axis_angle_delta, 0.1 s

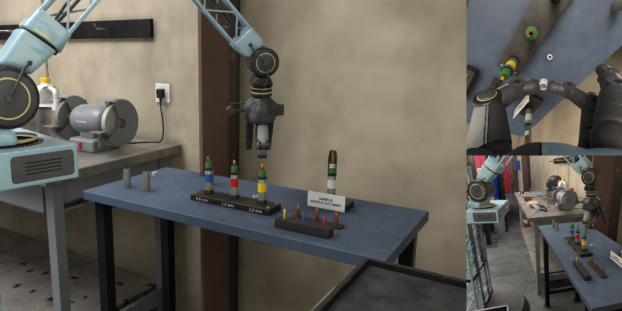R 724 -180 151, 9 8 -99, 67 74 12, 11, tips 0 -20 158, 30 99 175, 0 14 160, -30 99 175. Camera -339 -1160 449, 68 70 -20, 72 -69 0

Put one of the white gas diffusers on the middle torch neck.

position: -3.5 1.8 1.1; rotation: 0.78 -0.39 -0.48 2.1; gripper: 0.0; thumb: 0.0 0.4 -0.2; index: 0.0 -0.2 0.1; middle: 0.0 -0.7 -0.3; ring: 0.0 -0.4 0.1
